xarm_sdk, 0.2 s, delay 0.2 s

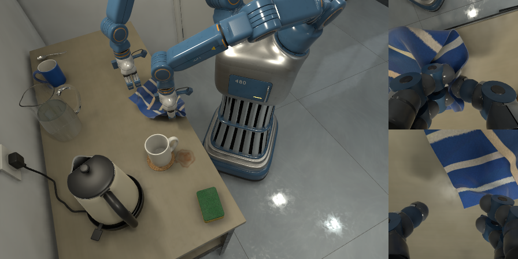R 356 -464 882, 0 0 -100, 72 69 0, 57, tips 0 -41 116, 15 39 118, -15 40 117. L 444 -254 853, 0 0 -100, 85 53 -1, 0, tips 0 9 110, 16 -8 113, -15 -8 113. Camera 951 52 1584, -51 -22 -83, -33 94 -4
right.set_servo_cartesian([356.5, -463.7, 881.8, -179.9, 0.2, 133.9])
right.set_gripper_position(425)
right.move_thumb(0.0, -40.5, 115.9)
right.move_index(15.0, 39.3, 117.7)
right.move_middle(-15.5, 39.5, 117.3)
left.set_servo_cartesian([444.1, -254.2, 853.1, -179.6, 0.1, 122.2])
left.set_gripper_position(0)
left.move_thumb(0.0, 9.4, 110.3)
left.move_index(16.3, -8.1, 112.8)
left.move_middle(-15.0, -8.5, 113.1)

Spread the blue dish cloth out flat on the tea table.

right.set_servo_cartesian([366.0, -448.3, 873.9, -179.9, 0.2, 175.0])
right.set_gripper_position(429)
right.move_thumb(0.0, -40.7, 115.8)
right.move_index(15.0, 39.8, 117.7)
right.move_middle(-15.5, 39.9, 117.2)
left.set_servo_cartesian([444.2, -254.2, 853.0, -179.6, 0.1, 122.2])
left.set_gripper_position(1)
left.move_thumb(0.0, 8.0, 109.5)
left.move_index(15.4, -6.4, 112.2)
left.move_middle(-14.8, -7.0, 112.5)
